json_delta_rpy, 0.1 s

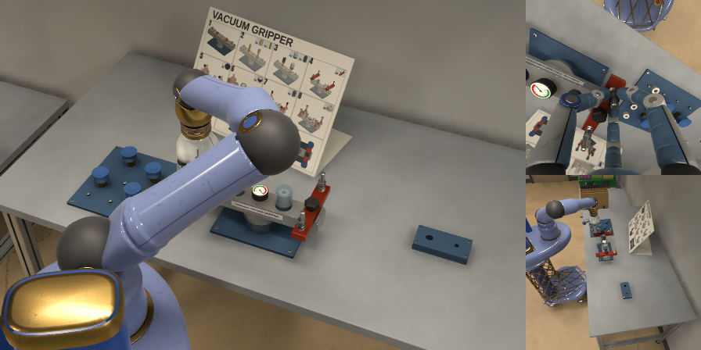R 364 -184 143, 0 0 -100, 53 85 0, 12, tips 0 -14 146, 12 7 146, -13 7 146. Base. Camera -682 -165 1145, 72 -10 -68, -13 -99 1

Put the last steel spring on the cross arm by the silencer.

{"arm": {"position": {"x": 0.1, "y": 0.0, "z": -1.3}, "grip": 0.00}}
